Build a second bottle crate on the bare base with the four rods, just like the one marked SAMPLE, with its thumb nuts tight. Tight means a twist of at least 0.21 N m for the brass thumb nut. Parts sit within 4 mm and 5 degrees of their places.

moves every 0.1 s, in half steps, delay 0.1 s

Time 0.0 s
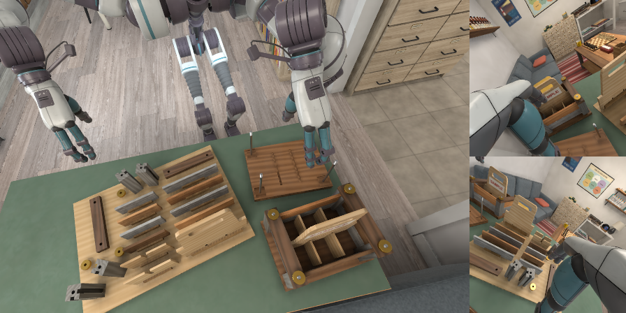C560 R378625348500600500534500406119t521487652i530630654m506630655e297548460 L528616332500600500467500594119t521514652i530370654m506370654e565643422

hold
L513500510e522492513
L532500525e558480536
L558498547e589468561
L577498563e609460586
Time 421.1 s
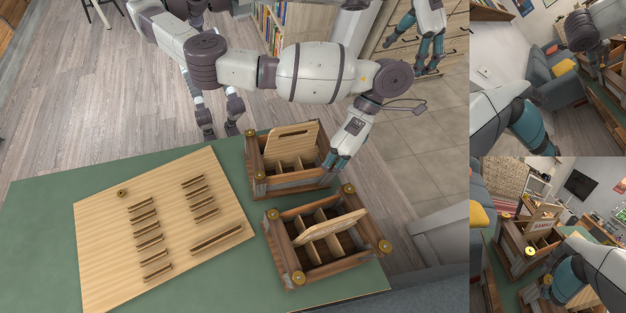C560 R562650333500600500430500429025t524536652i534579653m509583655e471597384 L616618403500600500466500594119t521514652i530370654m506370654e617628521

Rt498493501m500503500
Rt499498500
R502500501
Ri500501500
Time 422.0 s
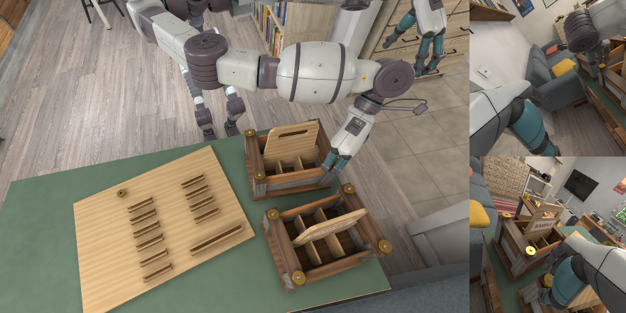C560 R562650334500600500430500428040t522528653i534588654m509588654e471597385 L616618403500600500466500594119t521514652i530370654m506370654e618628521

R490498506500416500500e398474441
R493496505500406500500e391478444
R495494504498400499500e385488447
R497496501499398497500
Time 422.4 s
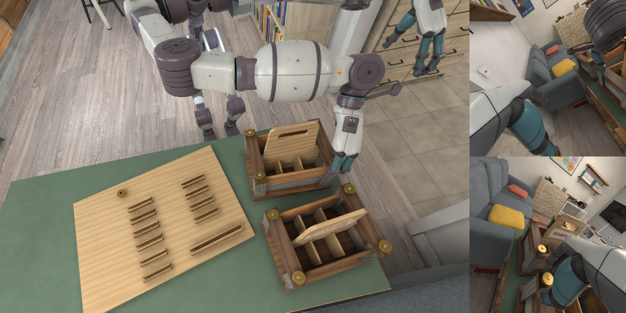C560 R561650335498600499481498402040t522528653i534588654m509588654e452592374 L616618403500600500466500594119t521514652i530370654m506370654e617628521

R498494496499398497500e391510460
R496496491498400496500
R497496489499406495500e420528474
R500500488501414494500e438524483
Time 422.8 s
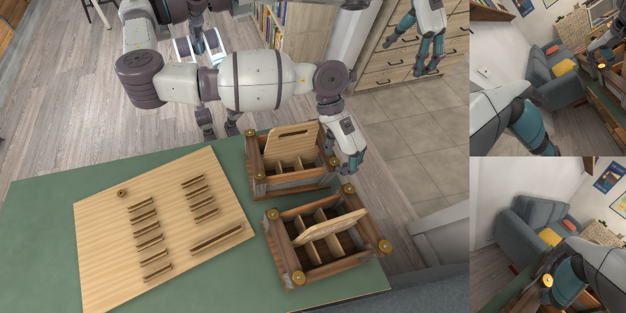C560 R561649335500600495554496416040t522528653i534588654m509588654e431594365 L616618403500600500466500594119t521514652i530370654m506370654e617628522

R501498491502424497500e459520490
R501500494502430497500e481532493
R501504498504430498500
R501504498503432499500
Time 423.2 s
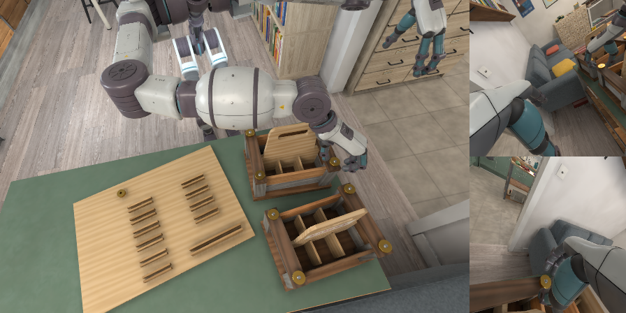C560 R561649334503600496592496461040t522528653i534588654m509588654e422599363 L616618403500600500466500594119t521514652i530370654m506370654e617628521

R500504500503430499500
R500504504503428499500
R500504504503428499500t499501500i500498500m500497500e560534516
R500504504503426499500t499505500i500494500m500494500
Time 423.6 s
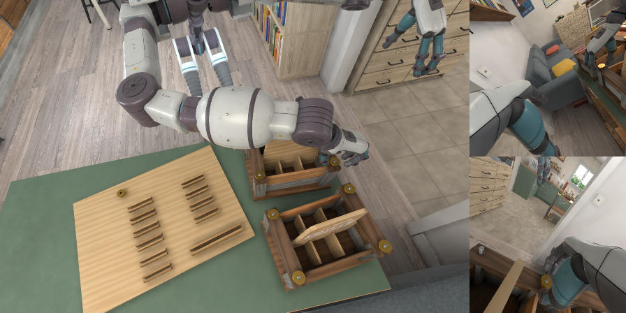C560 R561649334504600499599496513040t522528653i534588654m509588654e428610364 L616618403500600500466500594119t521514652i530370654m506370654e618628521

R501502503502428501500t500508500i500491500m500491500
R501504503501434503500t500510500i500490500m500489500e598486538
R499500502498450503500t500506501i500490500m500495500
R499498497496476507500t500497500i500495500m500495500e554472522
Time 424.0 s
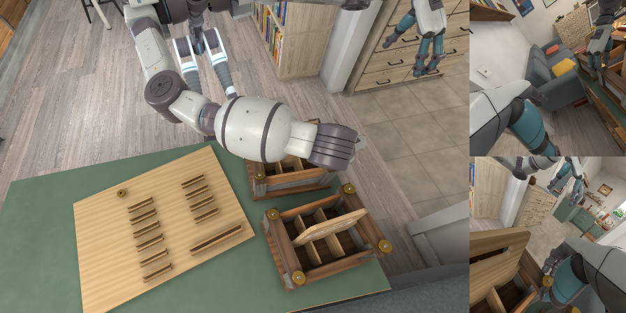C560 R561650335504600502579495561026t522533653i534580654m509579655e445612370 L616618403500600500466500594119t521514652i530370654m506370654e617628521

R500500496498502508500t499503499i499499500m500498499
R500500496499526506500t501516495i498495498m500491497
R499502497499542502500t502530491i498489496m499486494
R497500501501552498500t504535487i498485494m499483492e418502466
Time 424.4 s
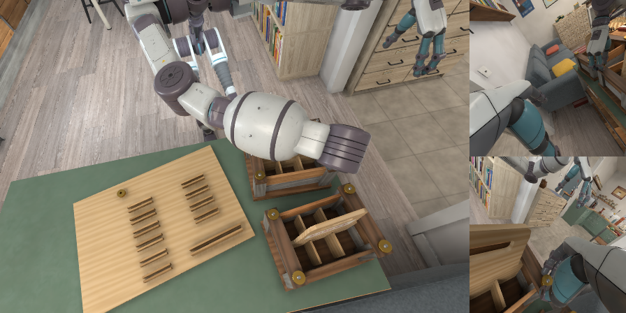C560 R561650334500600500578500563021t522534653i533575654m509576655e449609371 L616618404500600500466500594119t521514652i530370654m506370654e617628521

R498498503502560497500
R500498504502564497500t504533488i497485494m499482492
R501498505502566497500e428478481
R500498504500566496500
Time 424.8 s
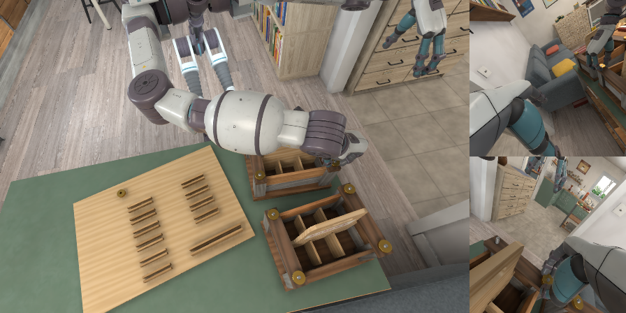C560 R561650334501600501597499524018t521537653i534573654m509576655e432608365 L616618403500600500466500594119t521514652i530370654m506370654e618628521

R501498503499564497500t505532488i498486495
R501498503501562498500t506531489i498487495m498482492e474448497
R502498501501562498500t506530489m498483492
R503496499498564499500t506529490i497488496
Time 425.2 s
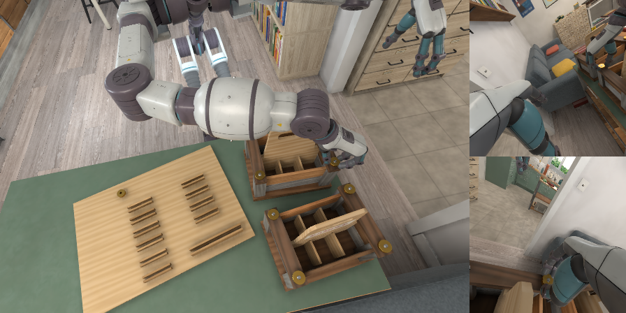C560 R561650334502600500597498476018t520537653i534573654m509576655e423599363 L616618403500600500466500594119t521514652i530370654m506370654e617628521

R503496499498568499500e516446509
R504494498498572499500m500485493
R504494498498574499500
R503494499497576501500t504528491m500486494e552460521
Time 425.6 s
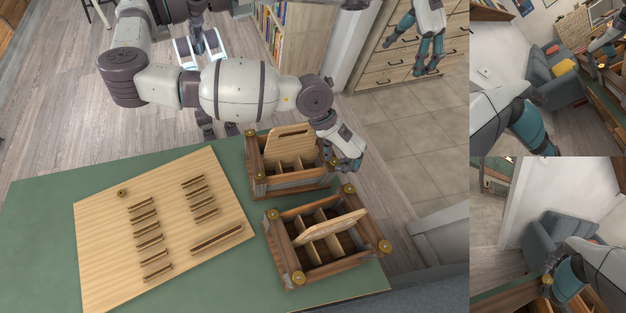C560 R561650334503600499573498432017t521537653i534574654m508575654e425589365 L616618403500600500466500594119t521514652i530370654m506370654e617628521

R503494499497576501500
R503494502498576503500e575476530
R502494504498576503500t505527491m500487494
R504496505499576502500
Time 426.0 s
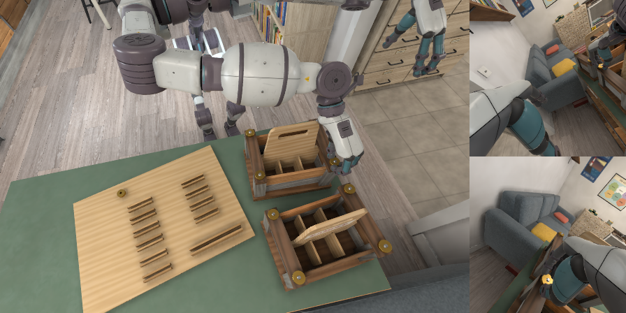C560 R561650334502600498525498403017t521537653i534574654m508575655e438583369 L616618403500600500466500594119t521514652i530370654m506370654e618628521

R506496506501576503500t505525492i498488496e587526534
R505496507501576503500e589562531
R505496507501574503500t503515496i498493498m499492497e588566535
R504496505501572503500t500502499i499499499m500498499
